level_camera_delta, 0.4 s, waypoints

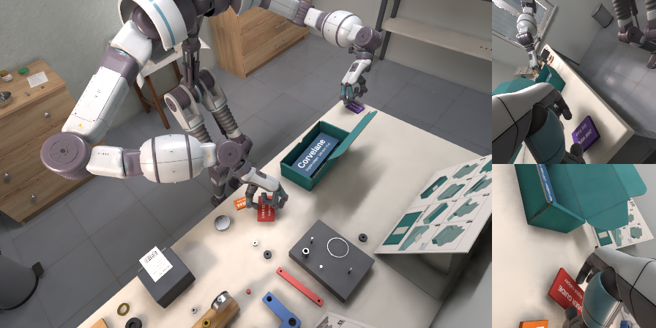R -22 884 521, -5 91 -42, 99 0 -11, 29, tips 24 24 137, 25 92 137, 9 54 81. L 399 867 1037, 26 91 -33, 78 0 62, 31, tips 24 -22 136, 24 -94 137, 8 -54 93. Base. Camera 907, -8 77 63, 99 10 0

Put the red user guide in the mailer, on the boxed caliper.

R507427547500495500485t501512498i502489496m500501497 L500500500500500500501t500500500i500500500m500500500 B500500500
